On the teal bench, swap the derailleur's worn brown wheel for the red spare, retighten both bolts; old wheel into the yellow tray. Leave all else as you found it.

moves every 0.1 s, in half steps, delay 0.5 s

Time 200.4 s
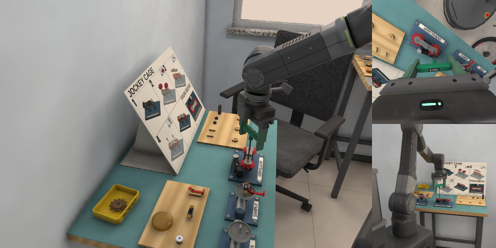C532 R546628429500600500549500413075e603509388

R502498498500398502500
R502498498500398500500
R500498498500398500500
R500498500500406500500
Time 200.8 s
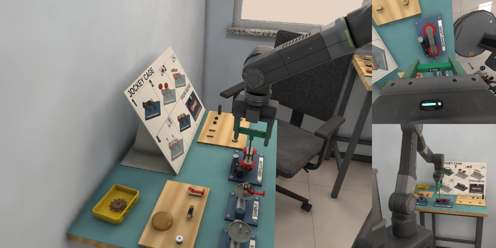C532 R546628429500600500596500471075e603509388

R502498500500442500500
R502500498500480502500
hold
R502498500500500500500
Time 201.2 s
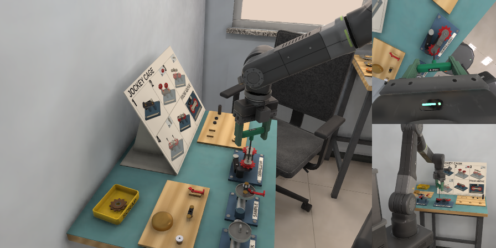C532 R546628429500600500588500547075e603509388

hold
hold
R502506498
R502512498
